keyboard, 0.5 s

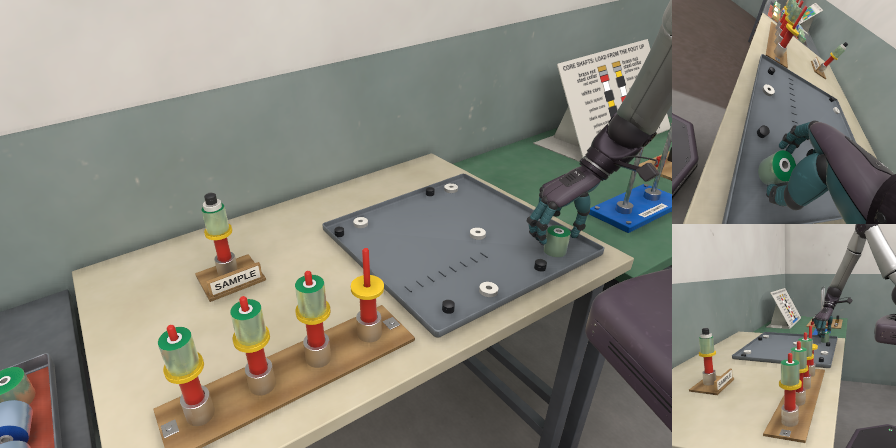R 407 581 830, 0 100 0, -99 0 -12, 54, tips 15 12 124, 24 81 125, 6 82 126, -10 40 66, -21 39 59. Base. Camera 628, -4 53 84, 100 7 0

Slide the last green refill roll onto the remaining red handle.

> d1 f2 w1 x10 thumb 0 5 0 index 0 -5 0 middle 0 -6 0
